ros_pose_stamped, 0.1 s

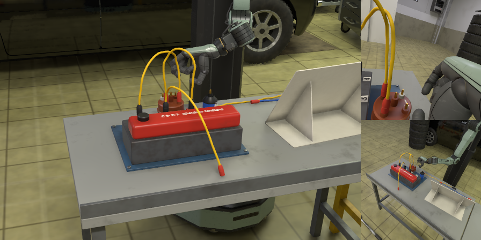R 447 -402 169, 13 -45 -89, -62 -73 28, 18, tips 22 30 129, 23 83 130, 7 52 89, -13 48 80. Base. Camera 1935 -1005 843, -83 33 -46, 36 93 2
pose: {position: {x: 0.4469, y: -0.4025, z: 0.1686}, orientation: {x: 0.921, y: -0.306, z: 0.135, w: 0.197}}
gripper: {position: 0.0179}
thumb: {thumb_x: 0.0221, thumb_y: 0.0305, thumb_z: 0.1285}
index: {index_x: 0.0227, index_y: 0.0828, index_z: 0.1301}
middle: {middle_x: 0.0074, middle_y: 0.0521, middle_z: 0.0893}
ring: {ring_x: -0.0131, ring_y: 0.0484, ring_z: 0.0796}
base: {forward: 0.0000, left: 0.0000, turn_left: 0.000}

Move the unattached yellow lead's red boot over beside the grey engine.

pose: {position: {x: 0.4362, y: -0.4000, z: 0.1641}, orientation: {x: 0.955, y: -0.195, z: 0.103, w: 0.198}}
gripper: {position: 0.0182}
thumb: {thumb_x: 0.0221, thumb_y: 0.0302, thumb_z: 0.1282}
index: {index_x: 0.0223, index_y: 0.0828, index_z: 0.1300}
middle: {middle_x: 0.0074, middle_y: 0.0520, middle_z: 0.0893}
ring: {ring_x: -0.0131, ring_y: 0.0484, ring_z: 0.0797}
base: {forward: -0.0001, left: 0.0000, turn_left: 0.000}
